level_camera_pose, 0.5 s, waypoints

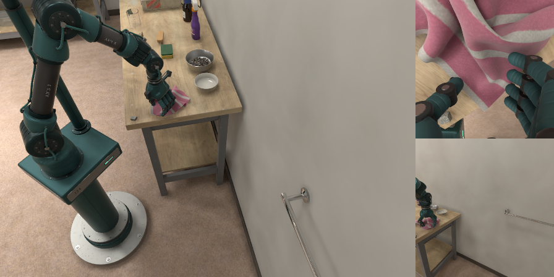R -219 921 899, 0 100 0, 88 0 -48, 55, tips 0 -38 144, 35 36 147, 12 36 147, -12 36 147, -35 36 147. Camera 1799, 0 79 61, 100 0 0
R445730475500600500588500452055t500500500i500500500m500500500r500500500l500500500

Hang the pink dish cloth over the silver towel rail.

R445736475500600500588500452047t500505500i500495500m500495500r500496500l500495500
